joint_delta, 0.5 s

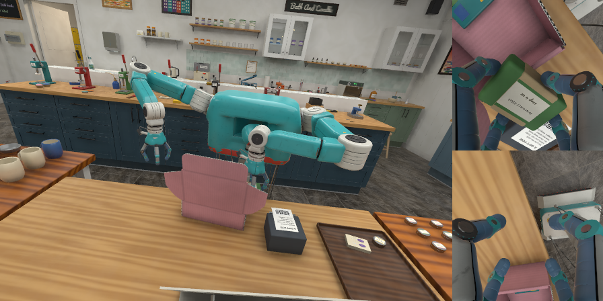R joints 106 98 -115 136 -85 67 106, 310 -369 956, 0 0 -100, -59 81 1, 66, tips 0 -40 123, 39 0 123, 0 40 123, -40 0 123. L joints 83 35 -73 117 -93 89 -72, 339 63 939, 0 0 -100, -98 -18 0, 51, tips 0 28 122, 46 0 123, 0 -36 123, -42 0 123. Torso joints 441. Base. Camera 1019 99 1387, -89 -20 -41, -26 96 9

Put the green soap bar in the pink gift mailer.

Rt500500500i500500500m500499500r501500500 L505483499485499499485486t500493498i481503497m500517495r518503496 B500500500
